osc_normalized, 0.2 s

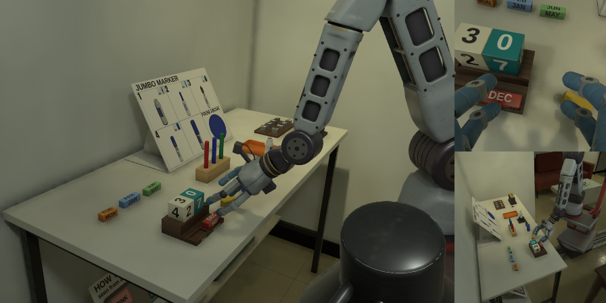R 804 -42 68, 68 -25 -69, -27 -96 9, 73, tips 19 -45 146, 18 44 147, -18 44 147, -18 -44 146. Base. Camera 780 825 536, 2 -93 -37, -100 -4 5

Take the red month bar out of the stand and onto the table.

[0.005, 0.076, -0.007, -0.027, -0.210, -0.121, -0.15, 0.000, 0.000, 0.000, 0.000, 0.000, 0.000, 0.000, 0.000, 0.000, 0.000, 0.000, 0.000, 0.000, 0.000, 0.000]
